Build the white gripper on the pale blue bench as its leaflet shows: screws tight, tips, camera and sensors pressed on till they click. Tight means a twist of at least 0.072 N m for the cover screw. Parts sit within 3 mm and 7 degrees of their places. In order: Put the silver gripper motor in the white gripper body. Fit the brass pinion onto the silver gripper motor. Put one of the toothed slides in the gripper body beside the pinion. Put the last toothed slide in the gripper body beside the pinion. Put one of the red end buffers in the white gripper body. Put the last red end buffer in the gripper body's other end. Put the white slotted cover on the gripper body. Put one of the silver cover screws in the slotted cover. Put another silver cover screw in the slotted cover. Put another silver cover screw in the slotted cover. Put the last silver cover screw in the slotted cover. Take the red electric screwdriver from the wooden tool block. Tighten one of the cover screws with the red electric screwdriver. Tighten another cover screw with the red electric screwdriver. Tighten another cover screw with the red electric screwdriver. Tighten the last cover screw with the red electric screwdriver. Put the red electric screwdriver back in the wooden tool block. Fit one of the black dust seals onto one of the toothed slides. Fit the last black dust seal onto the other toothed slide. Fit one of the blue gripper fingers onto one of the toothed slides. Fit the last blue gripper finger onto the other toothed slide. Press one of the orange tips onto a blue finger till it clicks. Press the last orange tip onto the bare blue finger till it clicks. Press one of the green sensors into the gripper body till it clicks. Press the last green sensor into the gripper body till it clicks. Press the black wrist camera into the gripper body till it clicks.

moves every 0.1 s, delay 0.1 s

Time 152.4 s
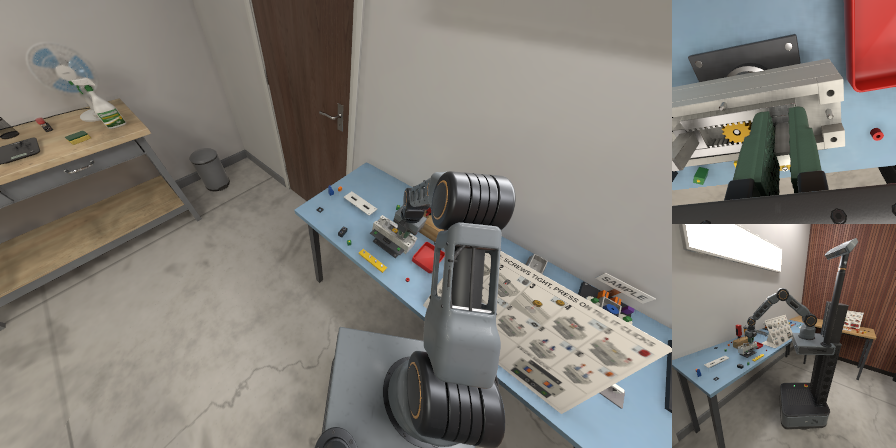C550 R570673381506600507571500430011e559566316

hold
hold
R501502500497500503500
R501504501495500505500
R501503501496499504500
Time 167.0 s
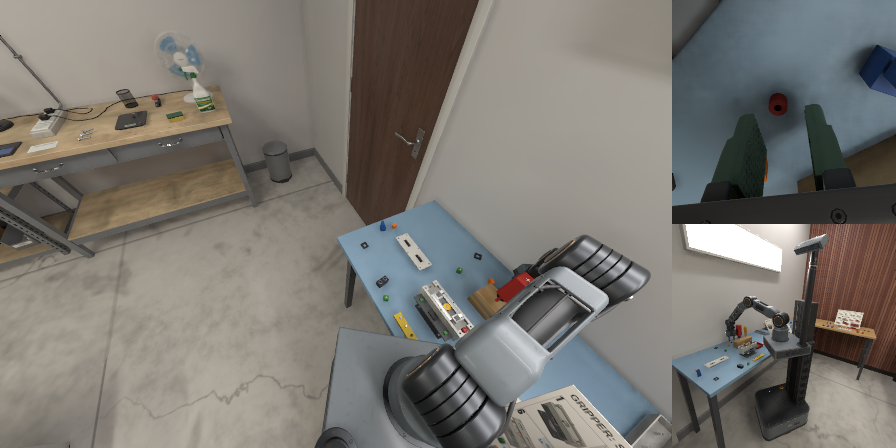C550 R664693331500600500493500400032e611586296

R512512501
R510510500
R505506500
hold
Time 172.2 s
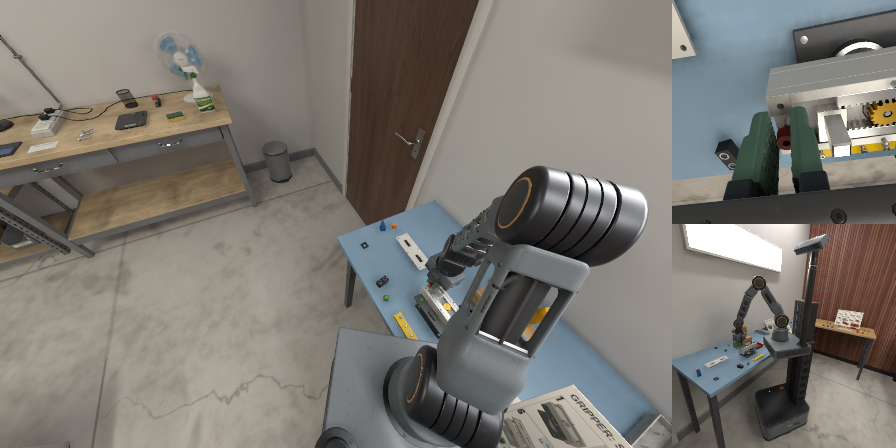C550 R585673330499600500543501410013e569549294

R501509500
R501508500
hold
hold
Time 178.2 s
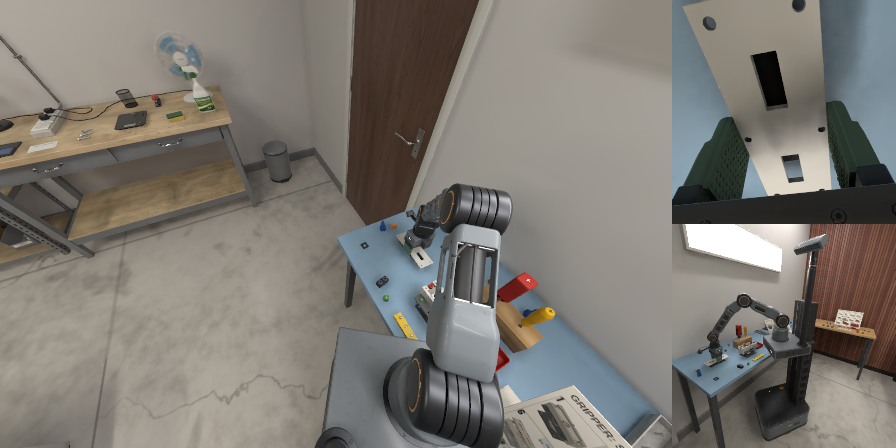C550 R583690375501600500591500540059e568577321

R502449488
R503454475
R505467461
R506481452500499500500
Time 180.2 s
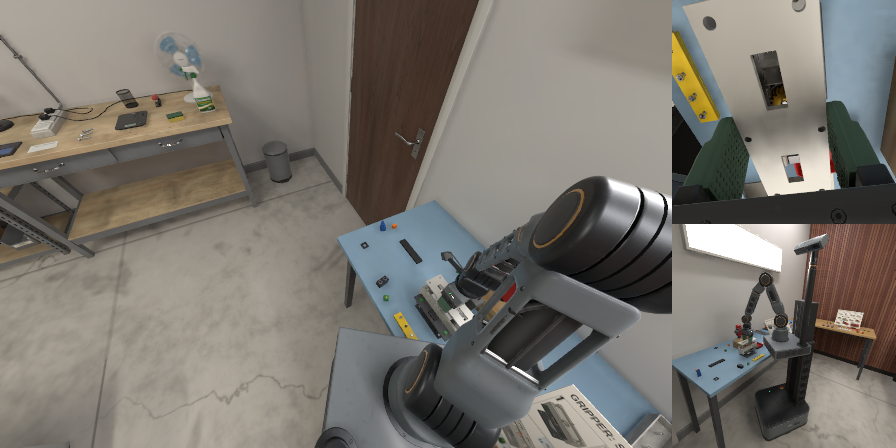C550 R591667312500600500590499543059e569542280

R500505500
R501509500500499499500
R501507501
R500502500
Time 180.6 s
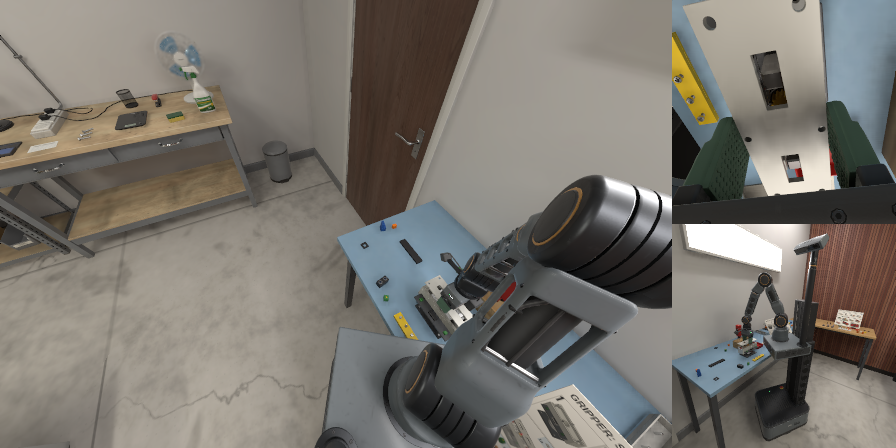C550 R591669312501600500590499543059e570543282

R500500500
hold
hold
hold
R500506500
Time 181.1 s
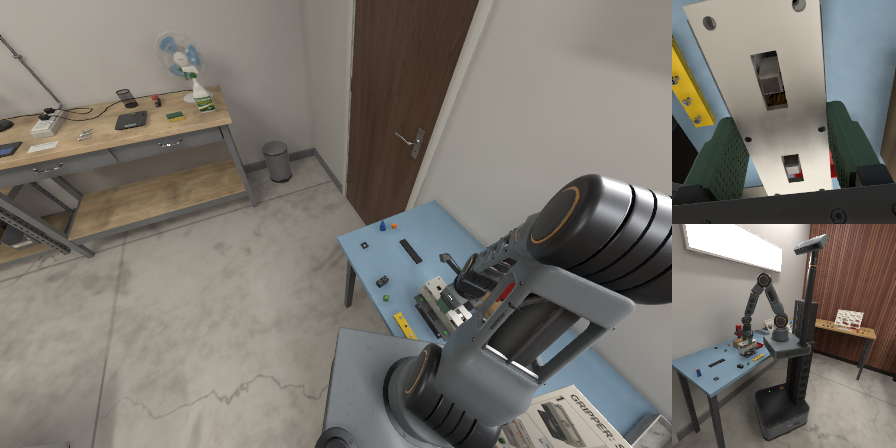C550 R591670312501600500590499543059e570543282

R500512500
R500510500
hold
hold
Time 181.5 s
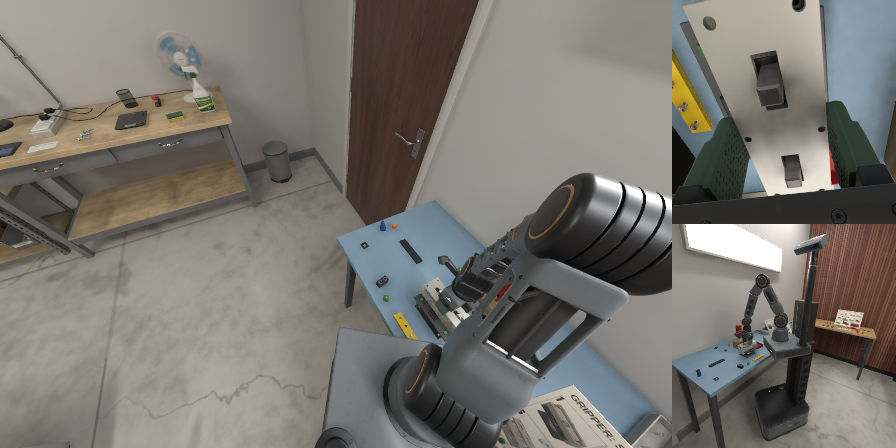C550 R591673312501600500590499544059e572545285

R499504499
R500509499
R500508500
hold
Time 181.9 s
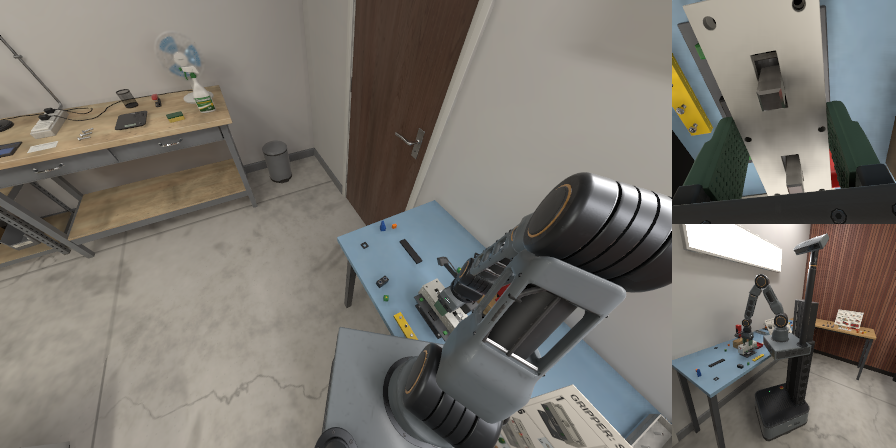C550 R591675312501600500590499544059e573546287

hold
R500499500500500500514
R500500500500500500511
hold
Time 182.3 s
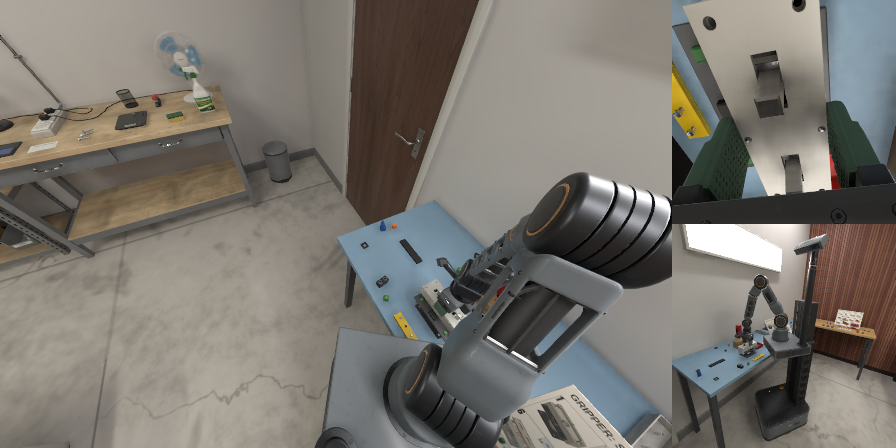C550 R591676312501600500590499543059e573547287

hold
hold
hold
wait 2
R500484500
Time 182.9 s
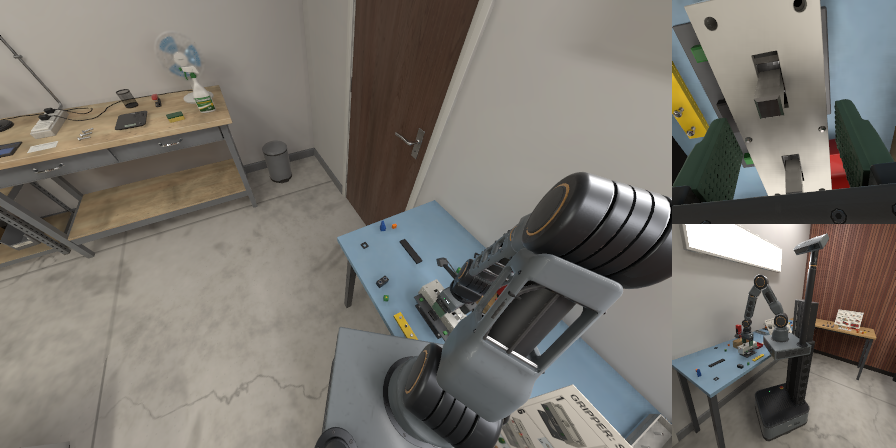C550 R591676312501600500590499543070e574547287

R500469500
R500463499
R500468499
R500481500
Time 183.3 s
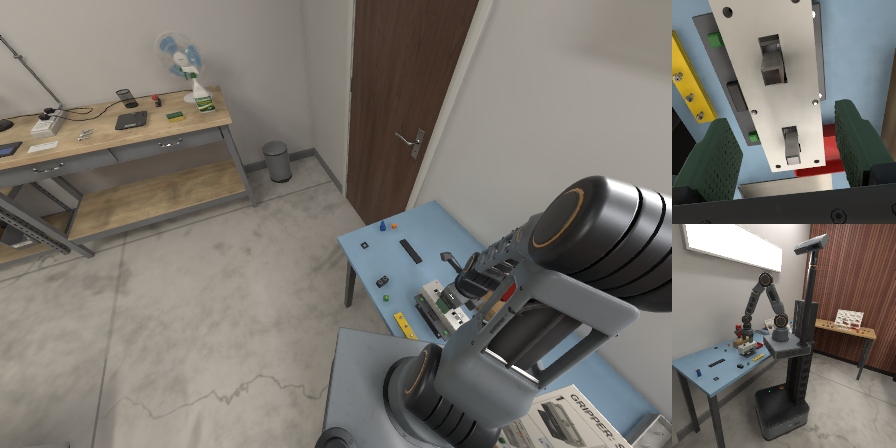C550 R591666312502600501590498543070e568541279

R500493500
hold
hold
hold
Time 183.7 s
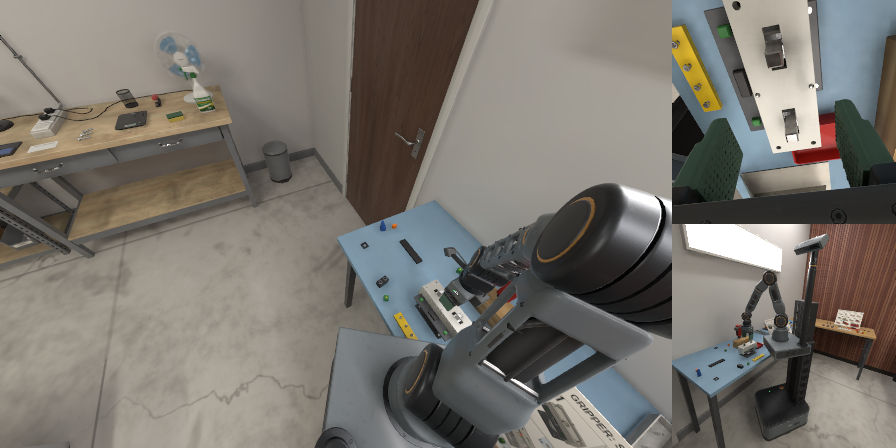C550 R591661312501600500590499543070e565540274

hold
B492500500
B478500500
B463500500
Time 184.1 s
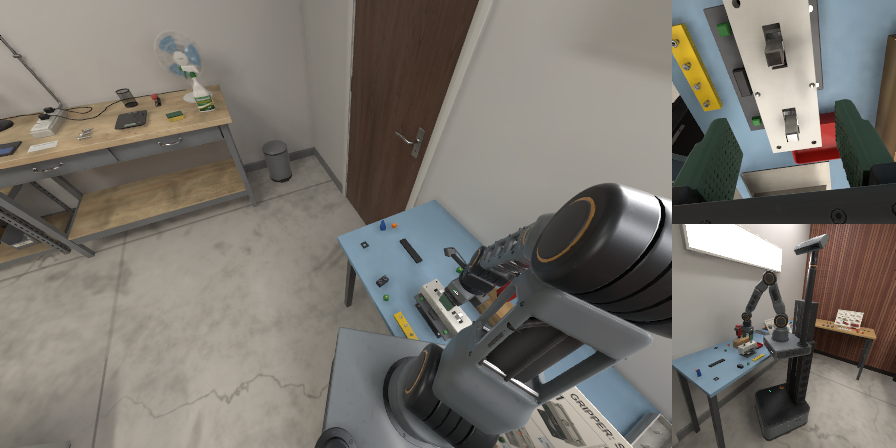C551 R591661311501600500590499543070e565540274

B451500500
B443500500
B439500500
B440500500
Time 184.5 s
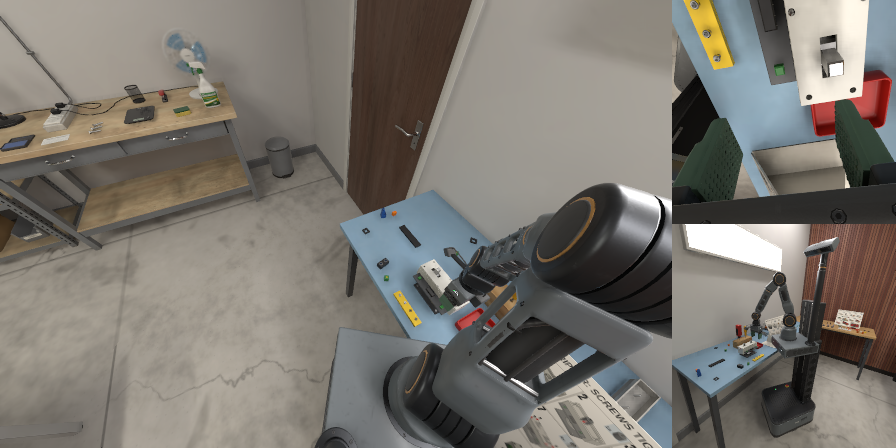C550 R591661312501600500590499543070e565540277

B446500500
B457500500
B470500500
hold
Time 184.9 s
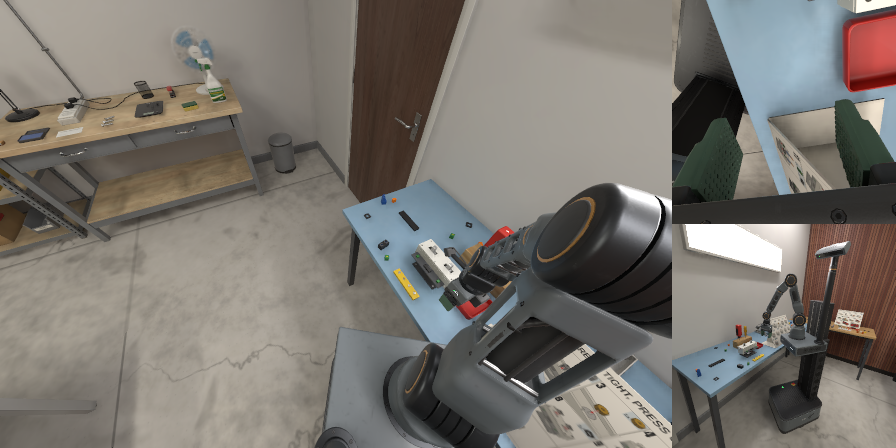C550 R591661312501600501590498543070e565540277

hold
hold
hold
hold
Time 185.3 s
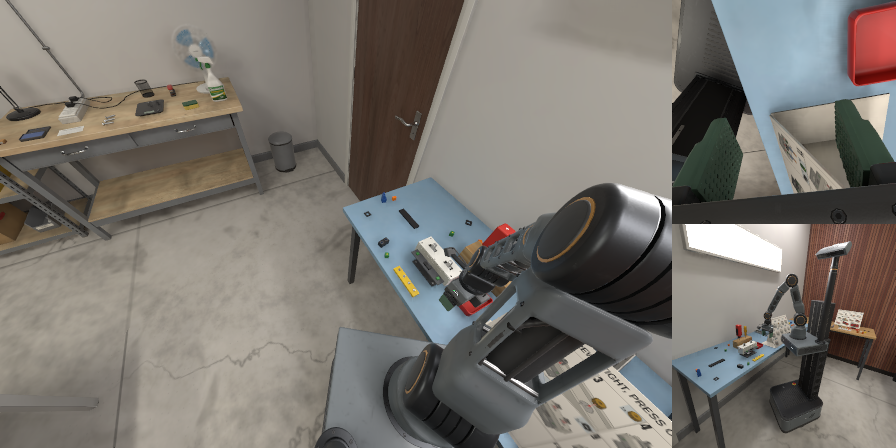C550 R591661312501600500590499543070e565540274

R497499509500508500460
R493499520500516500460
R488506529500524500460
R485515533500529500500
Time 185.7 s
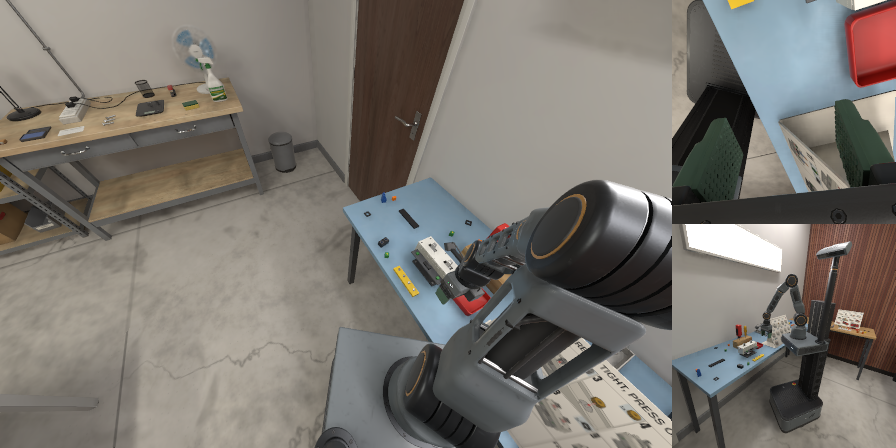C550 R589661317502600500596498529070e564540276

R482519534501531501500
R480519531501532501500
R477519524501532501500
R475519520501532500460
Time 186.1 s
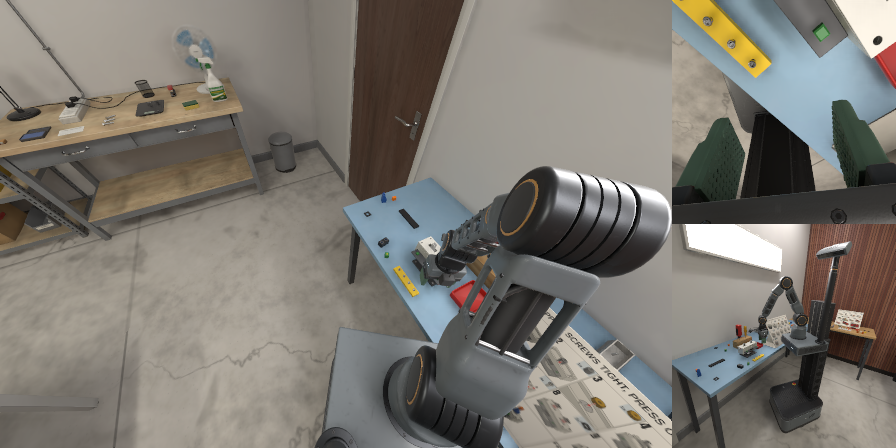C550 R582668330501600499599499485062e565545289

R476519521501532500465
R478519523501532501500
R479519526501533501500
R480519527501533501500
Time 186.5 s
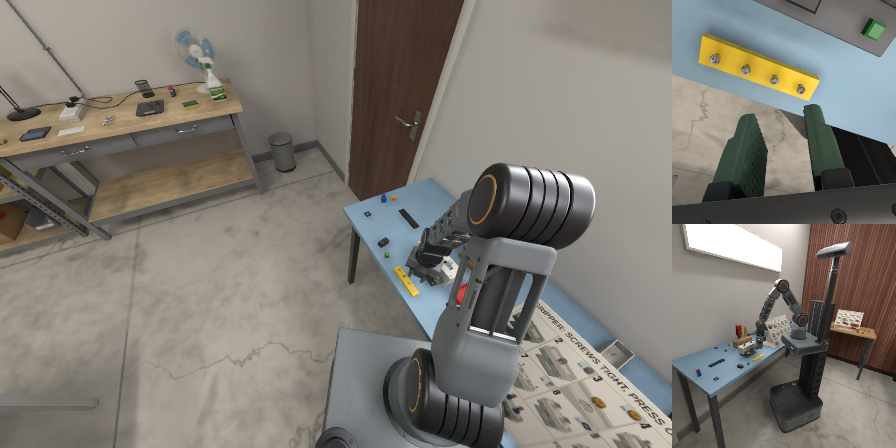C550 R572677339501600500582499442026e562551299

R480520528500532500500
R481521526500530500500
R486522518501521500500
R492522510501512501500
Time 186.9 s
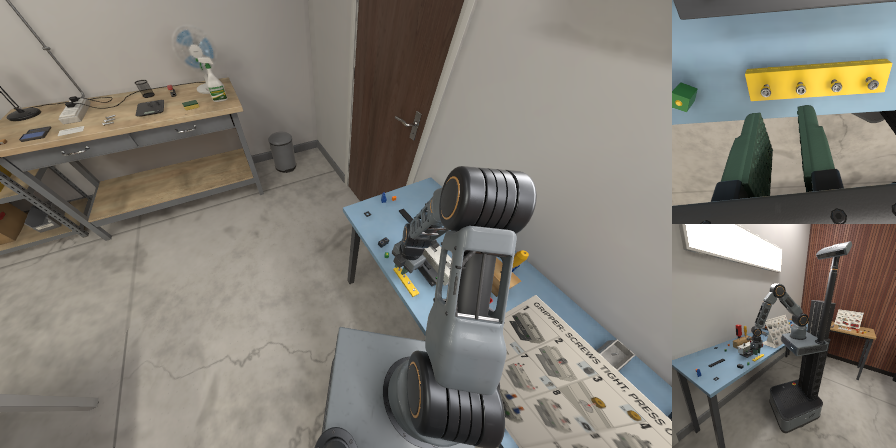C550 R563685350501600499549499413023e558559310

R498514503
R500506501
R500500500501500500500
hold
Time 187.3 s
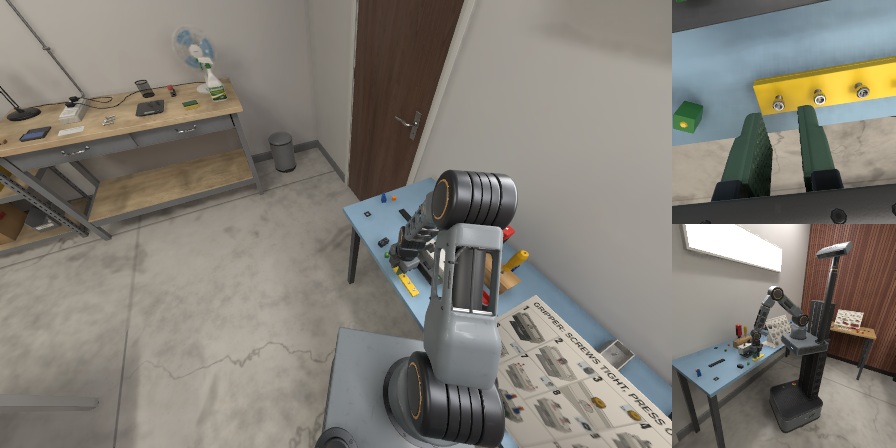C550 R562690351500600500544500410023e558564314

hold
R506505503
R512510506
R513512506
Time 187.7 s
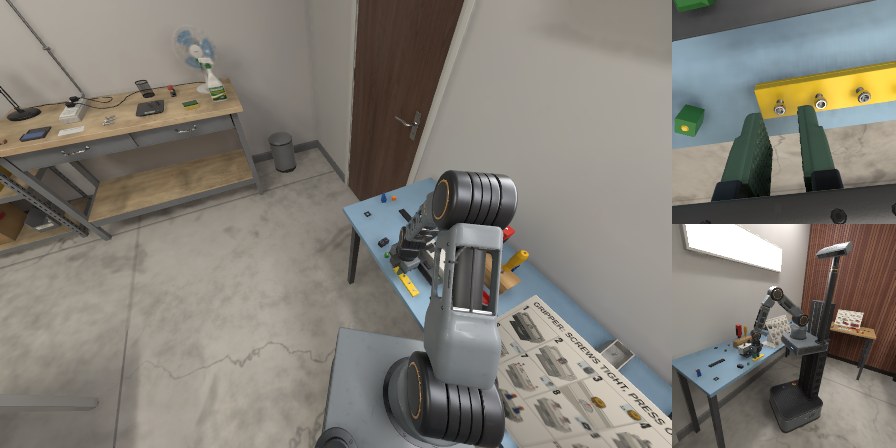C550 R564691352500600501544500410023e558565315

R511510505
R506506503
hold
hold
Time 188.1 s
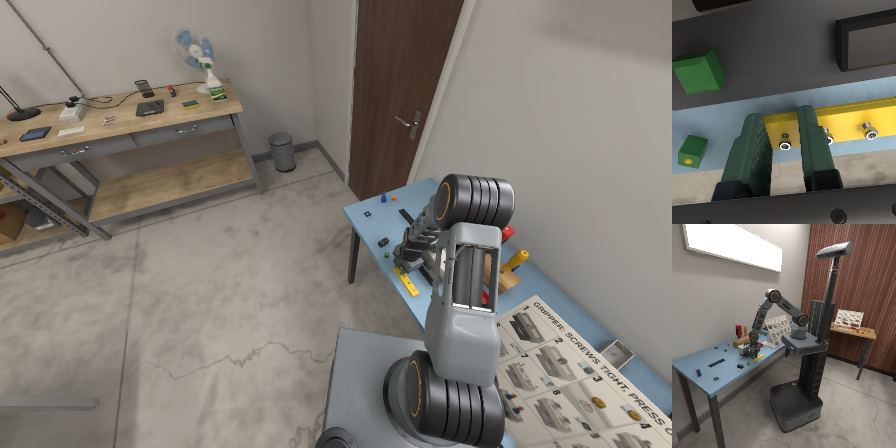C550 R567695354500600500544500410023e561569317

R500500499500500500477
hold
R500500500
hold
hold
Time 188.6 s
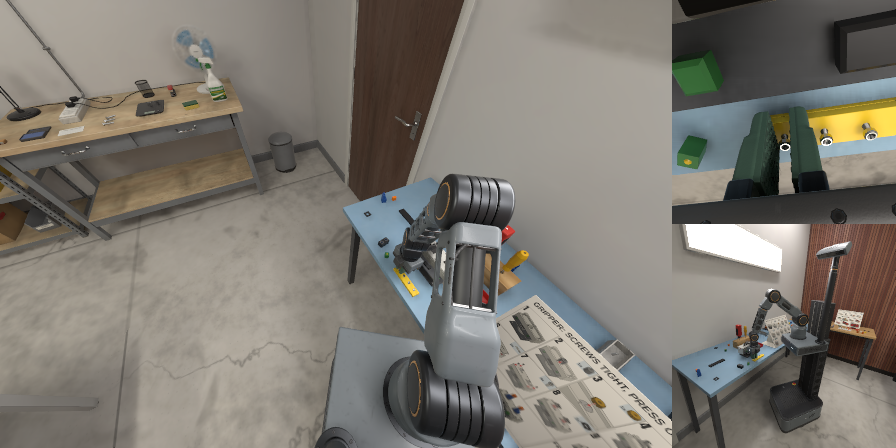C550 R567695354500600500544500410009e561569317

hold
hold
hold
R500488500
R500475500
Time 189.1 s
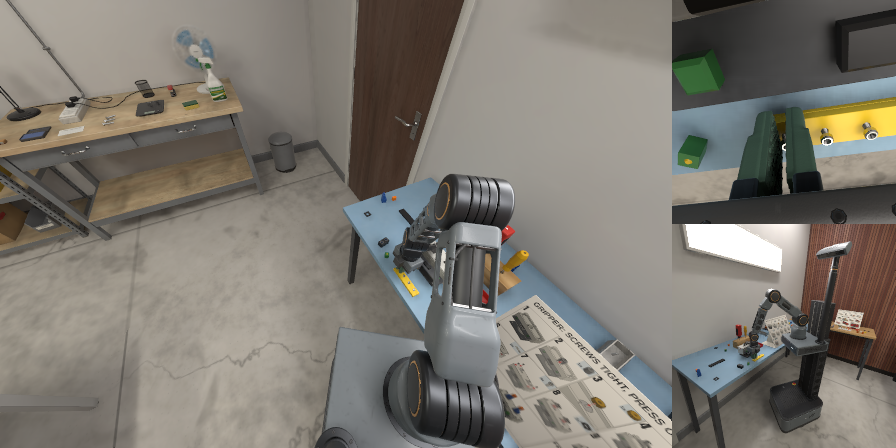C550 R567695354500600500544500410008e561569317

R502462501
R505457504
R514459513
R524466522
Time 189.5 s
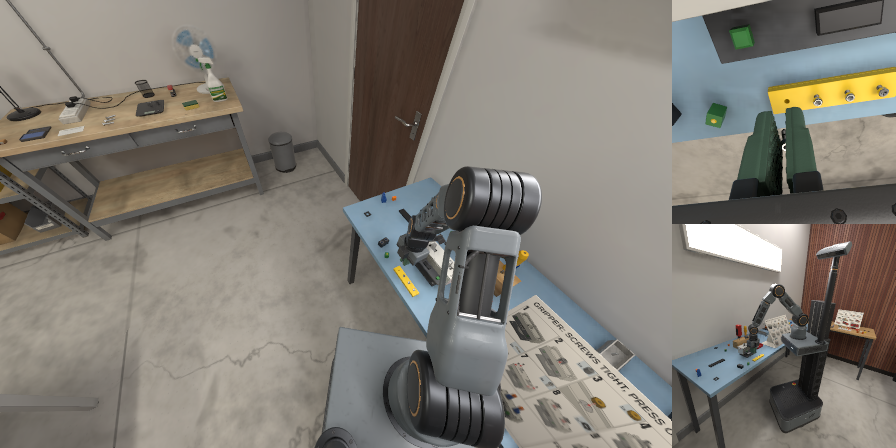C550 R569679355500600501544501410008e560560310

R532474529
R534479530
R532484528
R528489525
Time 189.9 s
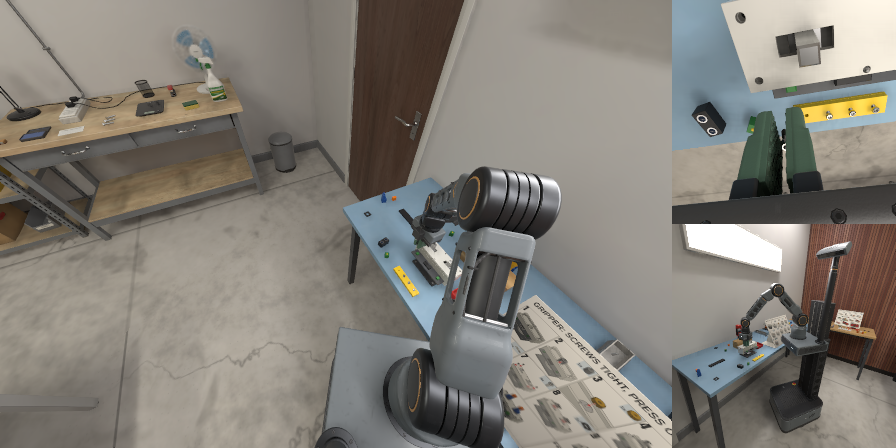C550 R581668367500600500544500410008e565559308

R518503516
R507514506
R501513501
hold
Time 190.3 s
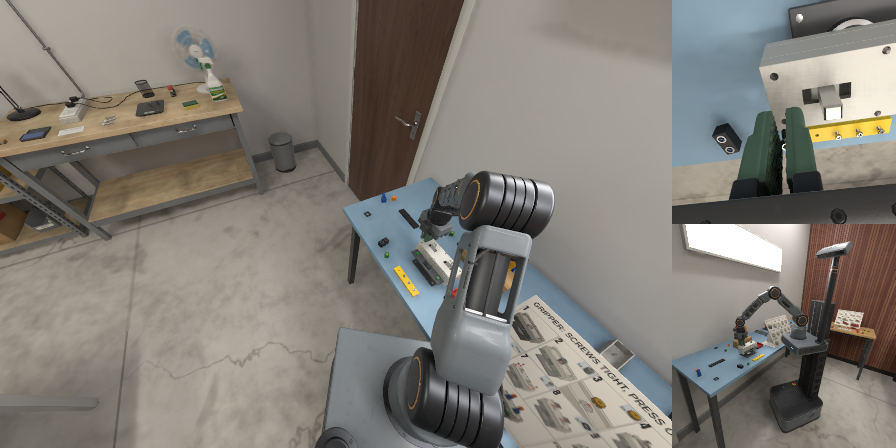C550 R588670372500600500544500410008e569563311

R500501500
hold
hold
hold
R500505499497500498500
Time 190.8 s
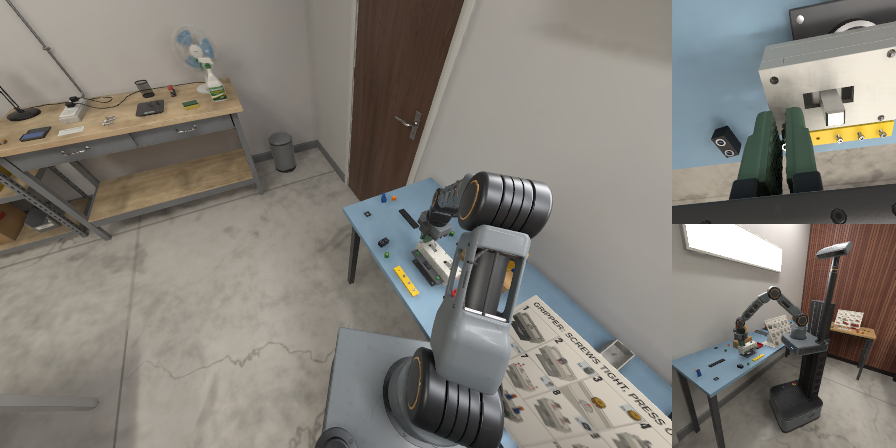C550 R588671372500600500544500410008e569564312

R500509499495500497500
R500508500496500497500
R500503500
hold
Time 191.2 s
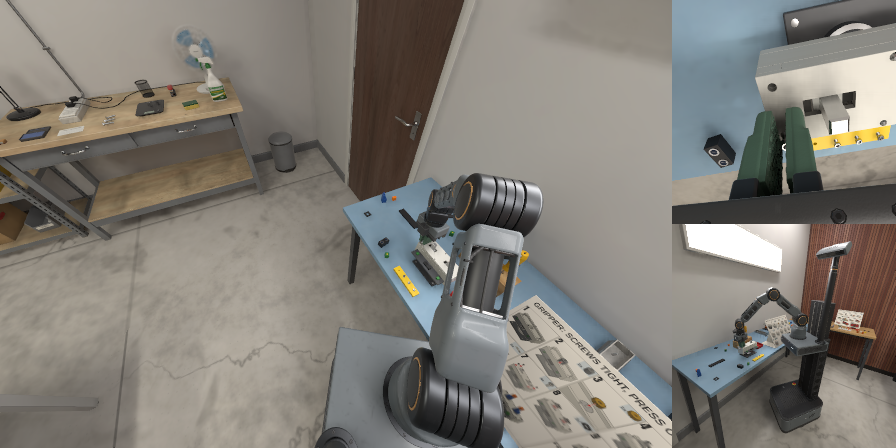C550 R588673372503600496543494410008e568566314

hold
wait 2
R500503500
R499506500
R499505500499500501500
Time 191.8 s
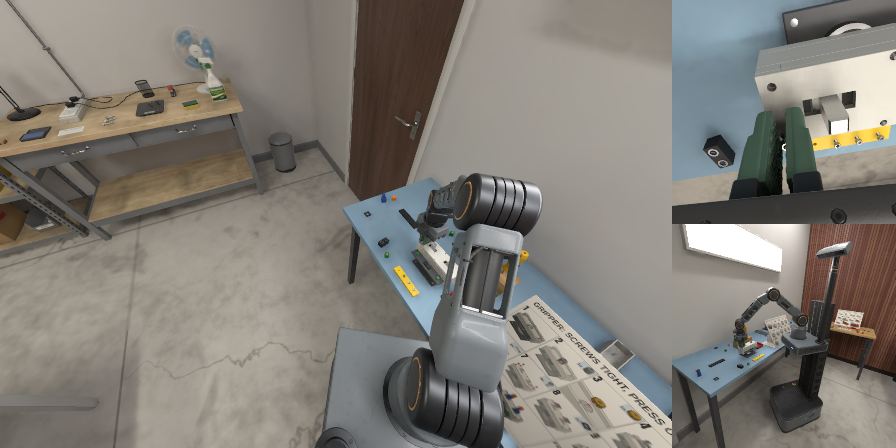C550 R588674372503600496543495410008e568567314

R500502499
hold
hold
R500501499500500500515
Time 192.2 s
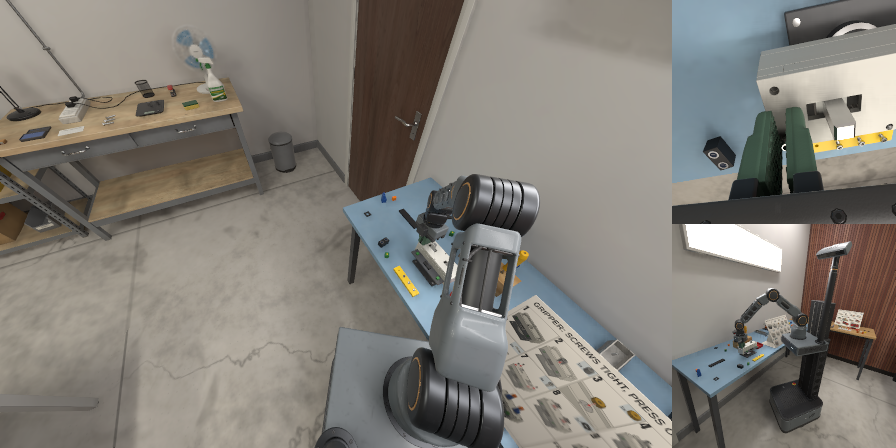C550 R587675372503600495543495410008e568568315

R500501499500500500510
hold
hold
hold
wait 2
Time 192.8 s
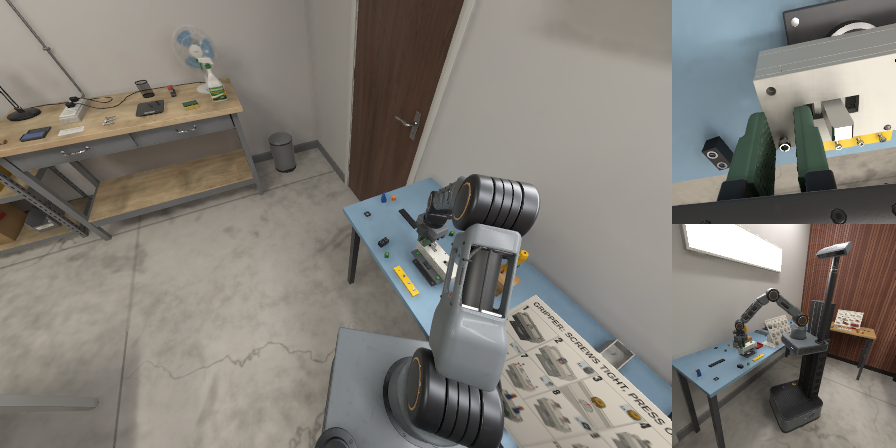C550 R587675372502600495543495410018e569568315

hold
R498490499500500499505
R494481497
R480483490500500500500
R466495482
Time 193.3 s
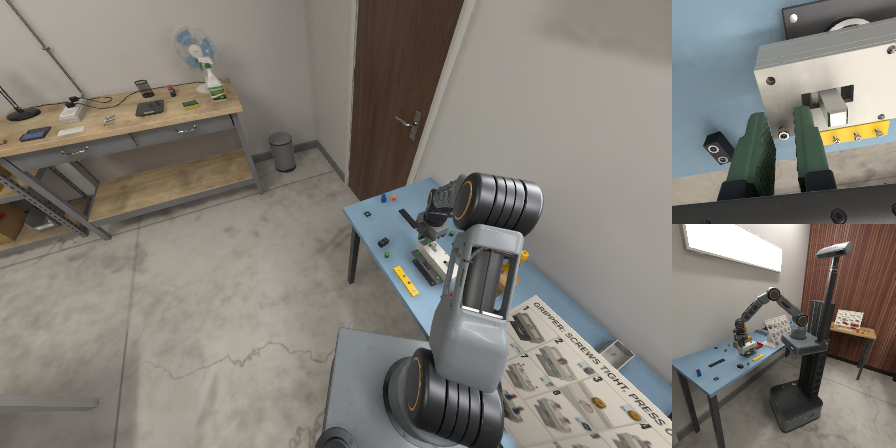C550 R586671371503600495543494410018e567565313

R463508475501500501500
R468516470
R476523465502500501500
R482526464502500501500
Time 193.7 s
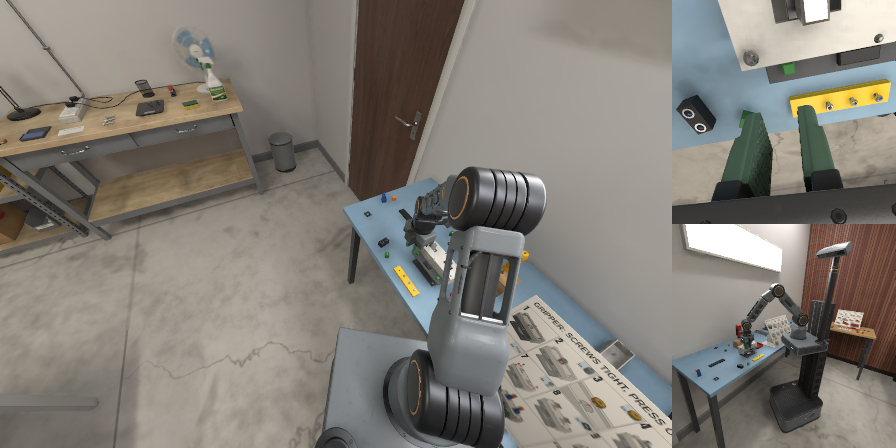C550 R573673362502600496543496410023e561559309

R485527464502500502500
R487526468502500502500
R491526478
R495523489
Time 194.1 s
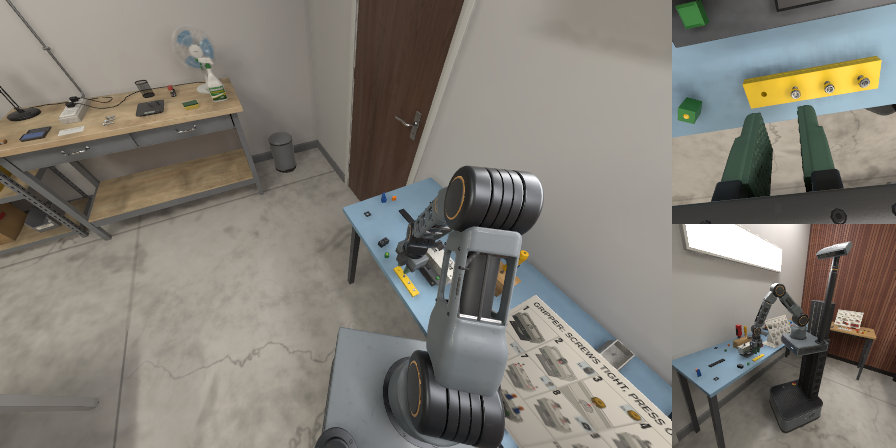C550 R566684347500600499543499410023e560559309

R498514497
hold
R500500500501500500500
hold
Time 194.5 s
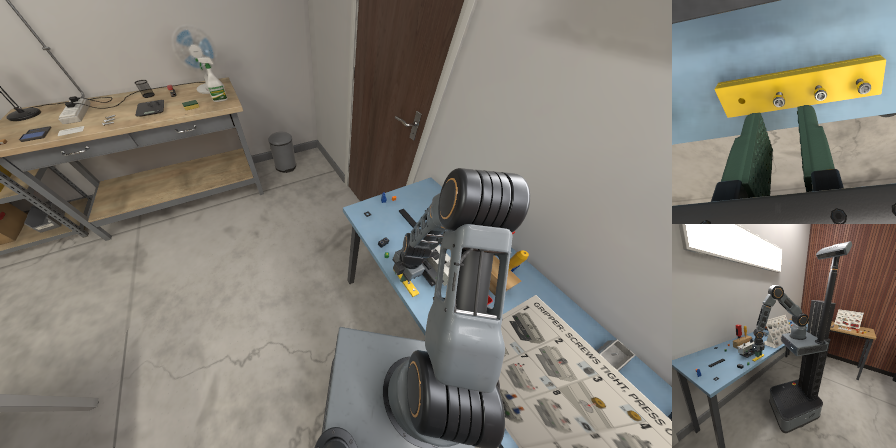C550 R565690344500600500544500410023e560562312

hold
R507505503
R513509506
R515512507
